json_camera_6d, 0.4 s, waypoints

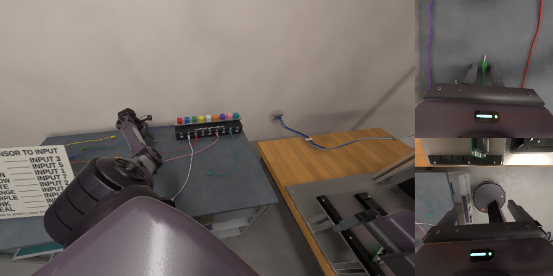R 300 234 254, 0 70 71, 24 69 -68, 110. L -350 13 870, 33 62 71, 19 70 -69, 30. Base. Head 42 45. Camera 1463, 0 -70 -71
{"right": {"position": [0.300, 0.234, 0.254], "rotation": [0.971, -0.173, 0.168, 0.241, 0.689, -0.684], "gripper": 0.110}, "left": {"position": [-0.350, 0.013, 0.870], "rotation": [0.924, -0.365, -0.113, 0.191, 0.696, -0.692], "gripper": 0.030}, "base": [0.000, 0.000, 0.000], "head": [0.734, 0.787]}

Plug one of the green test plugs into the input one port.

{"right": {"position": [0.300, 0.233, 0.255], "rotation": [0.971, -0.175, 0.164, 0.240, 0.689, -0.683], "gripper": 0.110}, "left": {"position": [-0.350, 0.013, 0.870], "rotation": [0.923, -0.364, -0.124, 0.184, 0.702, -0.687], "gripper": 0.000}, "base": [0.000, 0.000, 0.000], "head": [0.729, 0.787]}
